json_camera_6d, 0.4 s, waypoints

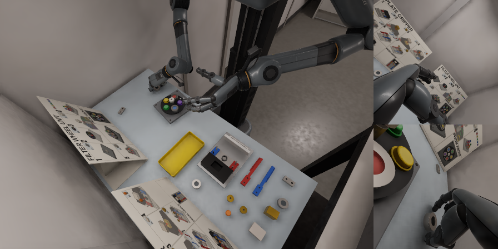R -177 -220 1022, -22 11 97, -91 34 -24, 31, tips 16 14 123, 26 79 125, 6 44 75, -13 40 67. L 22 -119 555, -90 -26 34, 34 -92 19, 96, tips 17 13 122, 29 -106 123, 6 -107 125, -18 -107 121. Camera 1643, -6 -52 -85
{"right": {"position": [-0.177, -0.220, 1.022], "rotation": [0.352, 0.936, -0.026, -0.911, 0.336, -0.240], "gripper": 0.031, "thumb": [0.016, 0.014, 0.123], "index": [0.026, 0.079, 0.125], "middle": [0.006, 0.044, 0.075], "ring": [-0.013, 0.040, 0.067]}, "left": {"position": [0.022, -0.119, 0.555], "rotation": [-0.261, -0.292, -0.920, 0.343, -0.919, 0.195], "gripper": 0.096, "thumb": [0.017, 0.013, 0.122], "index": [0.029, -0.106, 0.123], "middle": [0.006, -0.107, 0.125], "ring": [-0.018, -0.107, 0.121]}}

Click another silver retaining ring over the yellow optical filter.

{"right": {"position": [-0.177, -0.219, 1.023], "rotation": [0.352, 0.936, -0.026, -0.911, 0.336, -0.240], "gripper": 0.031, "thumb": [0.016, 0.013, 0.123], "index": [0.026, 0.079, 0.125], "middle": [0.006, 0.044, 0.074], "ring": [-0.013, 0.040, 0.067]}, "left": {"position": [0.022, -0.119, 0.556], "rotation": [-0.261, -0.292, -0.920, 0.343, -0.919, 0.195], "gripper": 0.096, "thumb": [0.017, 0.013, 0.122], "index": [0.029, -0.106, 0.124], "middle": [0.006, -0.107, 0.125], "ring": [-0.018, -0.107, 0.121]}}
